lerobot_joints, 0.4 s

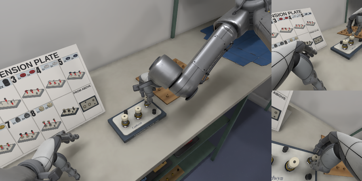R joints 87 65 -102 138 46 -85 125, 558 -207 79, 0 -1 -100, 91 -42 0, 28, tips 15 28 134, 25 73 136, 7 73 135, -11 44 71. L joints 63 75 -72 117 -106 26 -134, 532 127 78, -6 -46 -89, -91 40 -15, 104, tips 9 10 133, 25 -112 135, 6 -113 135, -11 -113 131. Torso joints 681. Base. Camera 189 160 601, 56 -47 -68, -67 -74 -4
{"right_j1.pos": 87.4, "right_j2.pos": 64.6, "right_j3.pos": -101.6, "right_j4.pos": 138.0, "right_j5.pos": 45.6, "right_j6.pos": -85.2, "right_j7.pos": 125.3, "right_grip.pos": 27, "right_thumb_x.pos": 14.9, "right_thumb_y.pos": 28.3, "right_thumb_z.pos": 134.4, "right_index_x.pos": 25.3, "right_index_y.pos": 73.1, "right_index_z.pos": 135.6, "right_middle_x.pos": 6.7, "right_middle_y.pos": 72.6, "right_middle_z.pos": 135.0, "right_ring_x.pos": -10.8, "right_ring_y.pos": 43.6, "right_ring_z.pos": 71.4, "left_j1.pos": 62.5, "left_j2.pos": 74.8, "left_j3.pos": -72.2, "left_j4.pos": 117.2, "left_j5.pos": -106.3, "left_j6.pos": 25.8, "left_j7.pos": -133.5, "left_grip.pos": 100, "left_thumb_x.pos": 8.8, "left_thumb_y.pos": 9.9, "left_thumb_z.pos": 133.1, "left_index_x.pos": 24.9, "left_index_y.pos": -112.5, "left_index_z.pos": 134.8, "left_middle_x.pos": 6.5, "left_middle_y.pos": -112.6, "left_middle_z.pos": 135.3, "left_ring_x.pos": -11.4, "left_ring_y.pos": -113.3, "left_ring_z.pos": 131.3, "t1.pos": 681.0, "forward.pos": 0.0, "left.pos": 0.0, "turn_left.pos": 0.0}

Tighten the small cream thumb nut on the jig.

{"right_j1.pos": 85.7, "right_j2.pos": 76.0, "right_j3.pos": -105.0, "right_j4.pos": 136.6, "right_j5.pos": 35.2, "right_j6.pos": -52.2, "right_j7.pos": 87.4, "right_grip.pos": 28, "right_thumb_x.pos": 14.9, "right_thumb_y.pos": 29.0, "right_thumb_z.pos": 134.4, "right_index_x.pos": 25.8, "right_index_y.pos": 73.8, "right_index_z.pos": 135.1, "right_middle_x.pos": 6.7, "right_middle_y.pos": 72.7, "right_middle_z.pos": 135.0, "right_ring_x.pos": -10.8, "right_ring_y.pos": 43.6, "right_ring_z.pos": 71.5, "left_j1.pos": 62.6, "left_j2.pos": 74.8, "left_j3.pos": -72.2, "left_j4.pos": 117.1, "left_j5.pos": -106.2, "left_j6.pos": 25.8, "left_j7.pos": -133.6, "left_grip.pos": 100, "left_thumb_x.pos": 8.8, "left_thumb_y.pos": 9.9, "left_thumb_z.pos": 133.1, "left_index_x.pos": 24.9, "left_index_y.pos": -112.5, "left_index_z.pos": 134.8, "left_middle_x.pos": 6.5, "left_middle_y.pos": -112.6, "left_middle_z.pos": 135.3, "left_ring_x.pos": -11.4, "left_ring_y.pos": -113.3, "left_ring_z.pos": 131.3, "t1.pos": 680.2, "forward.pos": 0.0, "left.pos": 0.0, "turn_left.pos": 0.0}
